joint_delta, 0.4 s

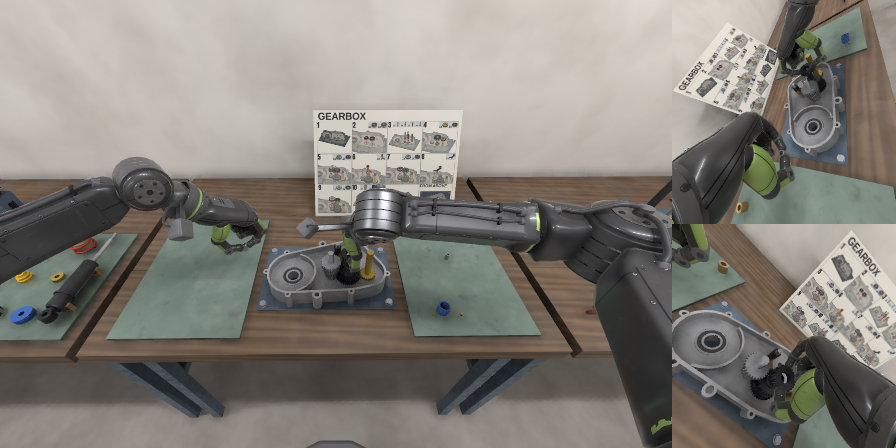R joints 84 27 -90 110 51 -81 77, 483 -31 89, -4 -1 -100, 99 15 -4, 19, tips 18 23 107, 17 69 108, 6 44 64, -10 43 57, -22 41 52. L joints 78 59 -76 107 91 -59 -9, 480 187 119, -1 0 -100, -58 81 0, 0, tips 17 -35 106, 19 -56 108, 6 -44 68, -10 -41 60, -21 -41 55. Torso joints 334. Base. Head 0 43. Camera 106 1 540, 73 0 -68, 0 -100 0

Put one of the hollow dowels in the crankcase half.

R496497497500495500503485t500502499i500496498m500500500r500500500l500500500 L500500500500500500500499t500498499i501503499m500500500r500500500l500500500 B500500500 E501500
